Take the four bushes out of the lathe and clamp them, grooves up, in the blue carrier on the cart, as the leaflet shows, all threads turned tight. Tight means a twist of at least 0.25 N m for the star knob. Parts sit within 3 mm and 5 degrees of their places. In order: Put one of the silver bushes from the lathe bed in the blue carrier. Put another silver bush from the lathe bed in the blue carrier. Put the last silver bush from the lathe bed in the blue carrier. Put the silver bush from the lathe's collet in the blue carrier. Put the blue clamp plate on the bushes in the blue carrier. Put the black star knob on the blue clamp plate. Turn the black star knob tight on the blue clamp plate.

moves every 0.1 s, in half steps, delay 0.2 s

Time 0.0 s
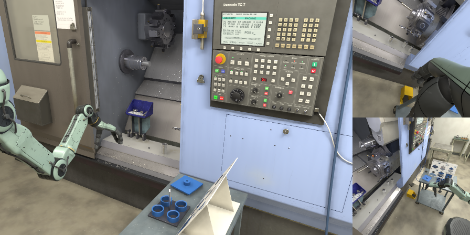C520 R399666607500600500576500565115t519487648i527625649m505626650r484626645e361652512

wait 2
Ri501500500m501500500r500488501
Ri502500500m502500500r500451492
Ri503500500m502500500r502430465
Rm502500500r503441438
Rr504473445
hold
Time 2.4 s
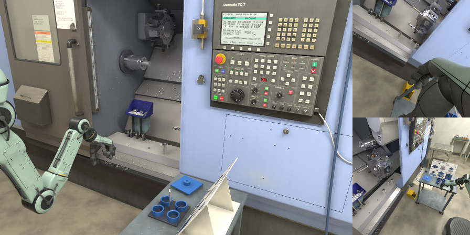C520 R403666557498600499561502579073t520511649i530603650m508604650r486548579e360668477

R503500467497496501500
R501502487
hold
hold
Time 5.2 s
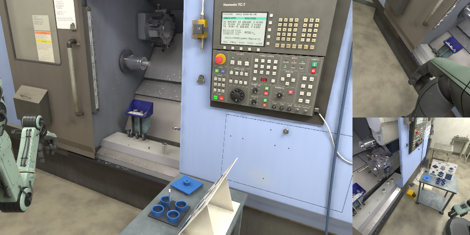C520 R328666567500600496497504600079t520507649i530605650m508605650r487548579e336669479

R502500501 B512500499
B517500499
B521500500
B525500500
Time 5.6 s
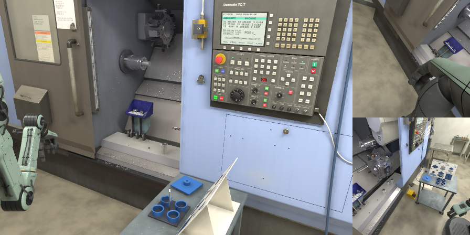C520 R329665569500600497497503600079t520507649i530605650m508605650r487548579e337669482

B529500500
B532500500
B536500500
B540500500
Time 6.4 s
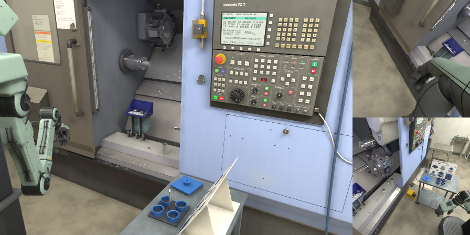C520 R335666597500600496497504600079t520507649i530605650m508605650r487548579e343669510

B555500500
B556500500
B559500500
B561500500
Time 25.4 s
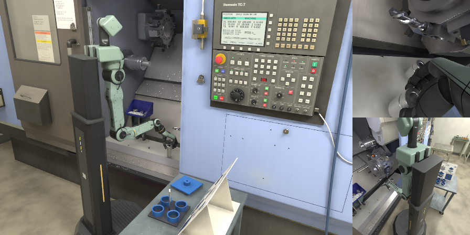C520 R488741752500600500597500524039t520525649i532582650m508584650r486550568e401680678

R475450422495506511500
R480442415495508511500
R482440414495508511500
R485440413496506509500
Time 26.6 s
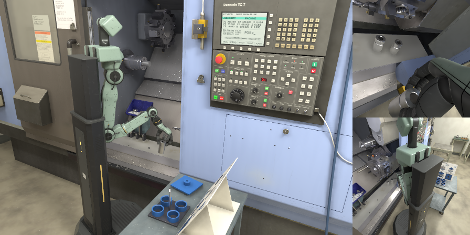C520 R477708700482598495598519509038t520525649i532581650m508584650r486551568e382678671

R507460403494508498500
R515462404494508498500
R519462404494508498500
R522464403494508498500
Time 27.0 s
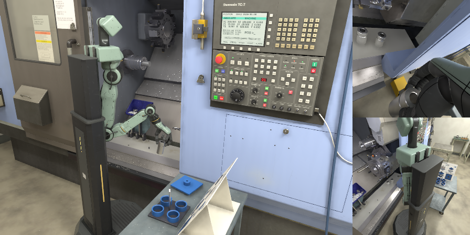C520 R476698679482598494598518503038t521525649i531582650m508584650r486551568e382679676

R525466400497508497500
R527466401497506497500
R528466399495506496500
R528468399497506497500
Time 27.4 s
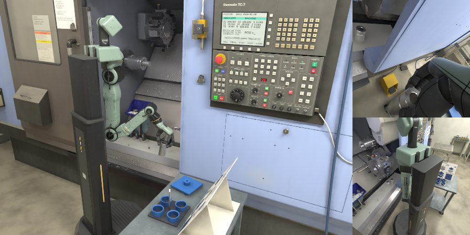C520 R481691658484599494599516496038t521525649i531582650m508584650r486551568e394680678

R528468399497506497500
R528468399497506497500
R528470399497506497500
R528470399499506497500
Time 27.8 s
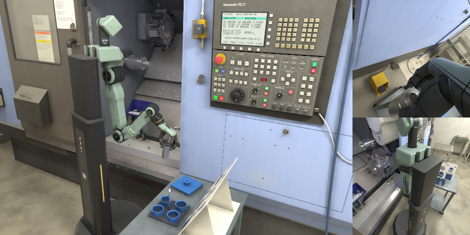C520 R487684635487599493599513492038t521525649i531582650m508584650r486551568e409679670

R527470401499504497500
R525470400500504496500t501532491
R524470399500504496500
R524468399499504497500
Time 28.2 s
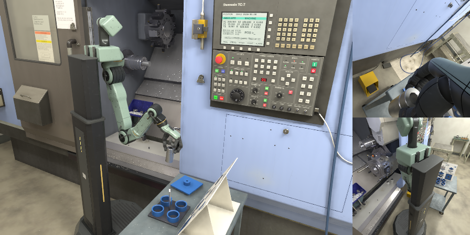C520 R493678613489599494599511488038t521525649i531582650m508584650r486551568e421676656

R525468400497504497500
R525468400500504496500
R523468401500504496500
R523468401500504496500
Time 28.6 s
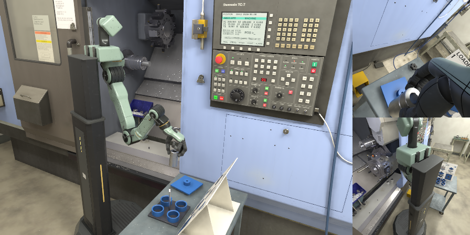C520 R499672591491599495599508486038t520525649i531581650m508584650r486551568e430668641

R524468399500504496500
R522468398500504496500
R524468399500504496500
R523470401500504496500
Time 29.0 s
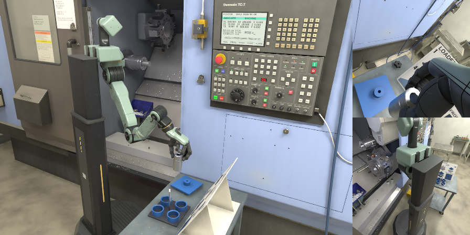C520 R504665568493600497598506483038t520525649i531581650m508584650r486551568e437658625

R523472401501504494500
R524476404501504494500
R524480408501506494500
R521488426
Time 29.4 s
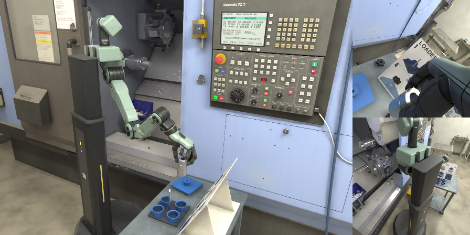C520 R509660546496600499598504481038t520525649i531581650m508584650r486551568e441644610

R518496447498504495500
R514500473
hold
R501498503498500499500
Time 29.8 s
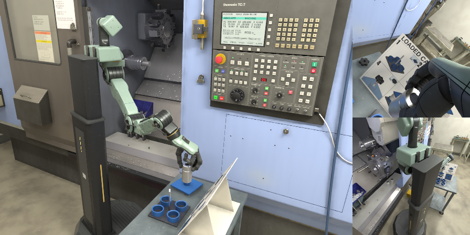C520 R514657529499600501597502478038t520525649i531581650m508584650r486551568e443630600

hold
R499500502
R494516504
R488538508
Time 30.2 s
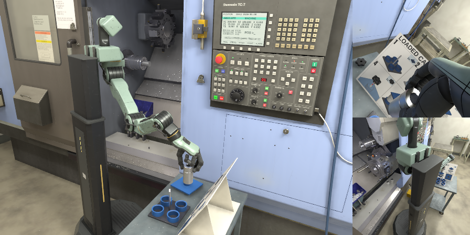C520 R515657528499600500597501477038t520525649i531581650m508584650r486551568e443629600

R482560512
R477572514
R474580515
R477582514
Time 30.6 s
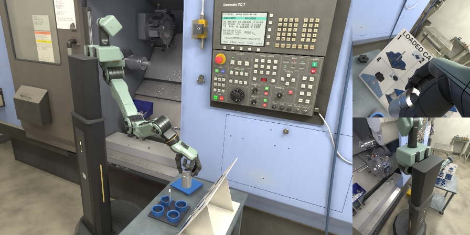C520 R512666529499600500597501477038t520525649i531581650m508584650r486551568e441635602

R485578509
R493572506
R497558503
R500542500498500499500
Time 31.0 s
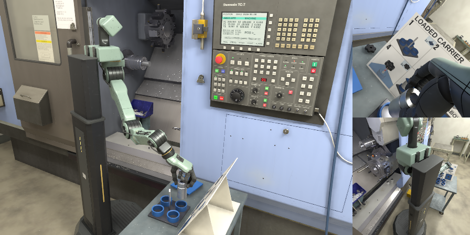C520 R508684532499600500597501477038t520525649i531581650m508584650r486551568e437644608

R500532500
R499528502
R499524502
R499522502
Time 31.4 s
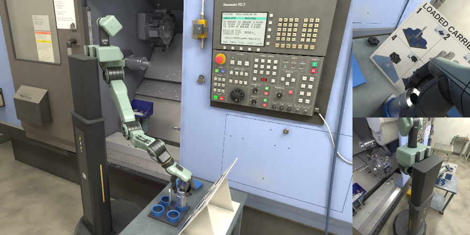C520 R507695532500600500597500477038t520525649i531581650m508584650r486551568e436646609

R500514500
hold
hold
R500504500t501520496i498491498m500490497
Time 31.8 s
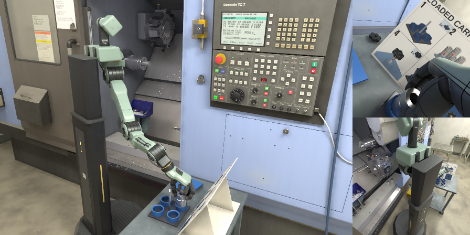C520 R508700532500600500597500477038t520525649i531581650m508584649r486551568e435646610

Rt500503500i500498500m500498500
R498504499t500499500i500501500m500501500
hold
Rt500500499i500501500m500501500
R498502499i500501500m500501500
Rt500497500i500504500m500504500
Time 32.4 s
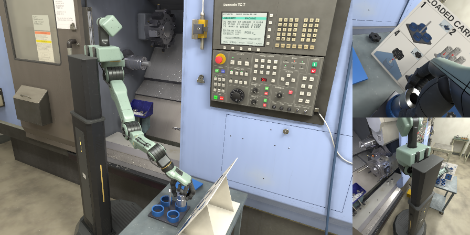C520 R507700532500600499597500477042t521523649i531583650m508585650r486551568e435646610

Rt499493500i499511499m500508499r500498505
Rt499491500i499515499m500510500r500499506
Rt499492500i500512500m500509500r500499506
R501498503t500496500i500505500r500499507
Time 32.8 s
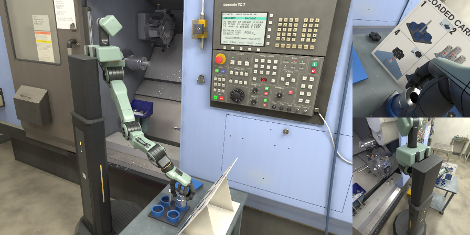C520 R507700532500600500597500477050t520520648i531588650m508590650r487551569e435647610

Rt500499500
Rr500499504
R500500500
R500490500r500500501
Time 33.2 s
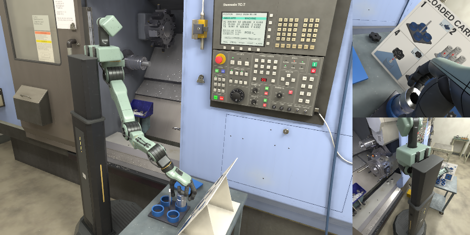C520 R507700532500600499597500477067t520513648i531599650m508599650r487549578e435647610

R500466500
R501446509502496501500
R498440530504488500500
R495448557507482499500
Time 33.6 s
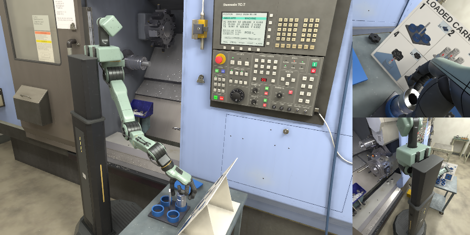C520 R507697532500600499597500477066t519513648i531599650m508599650r487549579e435647610

R492468584511478500500
R493482603513474501500
R490490609512476498500
R488492608510478498500
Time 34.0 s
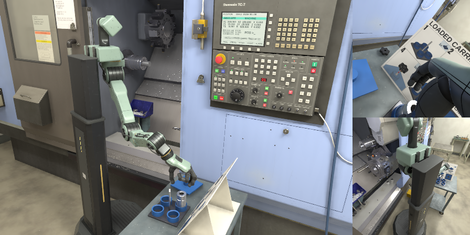C520 R507686544500600504599500489066t519513648i531599650m508599650r487549579e435650613

R487494607510480498500
R484496608510480498500
R484498608508480497500
R483500610506482496500
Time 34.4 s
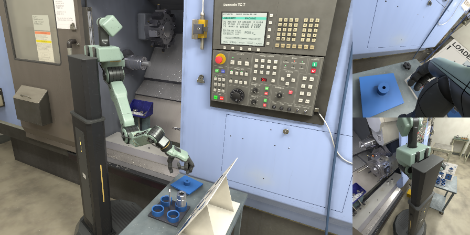C520 R504684568501600509600498506066t519513648i531599650m508599650r487549579e431659624

R481502611506482496500
R479502611505482498500
R480504609503482497500
R478506608502484496500
